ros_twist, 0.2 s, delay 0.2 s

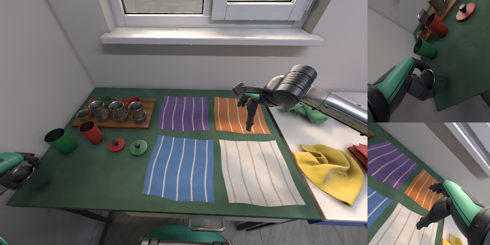R 495 -199 943, 0 0 -100, 100 0 0, 96, tips 15 -12 123, 21 106 124, 4 106 125, -13 107 122, -28 104 102. L 287 525 849, 0 24 -97, -100 0 0, 49, tips 15 -14 124, 24 -79 126, 6 -77 125, -10 -40 59, -21 -40 54. Base. Camera 130 3 1309, 66 3 -75, 4 -100 0

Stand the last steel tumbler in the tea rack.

right_twist: {linear: {x: 0.000, y: 0.000, z: 0.000}, angular: {x: 0.00, y: 0.00, z: 0.00}}
right_gripper: {position: 0.096}
right_thumb: {thumb_x: 0.000, thumb_y: 0.000, thumb_z: 0.000}
right_index: {index_x: 0.000, index_y: 0.000, index_z: 0.000}
right_middle: {middle_x: 0.000, middle_y: 0.000, middle_z: 0.000}
right_ring: {ring_x: 0.000, ring_y: 0.000, ring_z: 0.000}
right_little: {little_x: 0.000, little_y: 0.000, little_z: 0.000}
left_twist: {linear: {x: 0.011, y: -0.004, z: 0.093}, angular: {x: 0.00, y: 0.00, z: 0.00}}
left_gripper: {position: 0.034}
left_thumb: {thumb_x: 0.000, thumb_y: 0.000, thumb_z: 0.000}
left_index: {index_x: 0.000, index_y: 0.000, index_z: 0.000}
left_middle: {middle_x: 0.000, middle_y: 0.000, middle_z: 0.000}
left_ring: {ring_x: -0.005, ring_y: -0.004, ring_z: -0.002}
left_little: {little_x: -0.001, little_y: -0.005, little_z: -0.004}
cmd_vel: {linear: {x: 0.000, y: 0.000}, angular: {z: 0.00}}
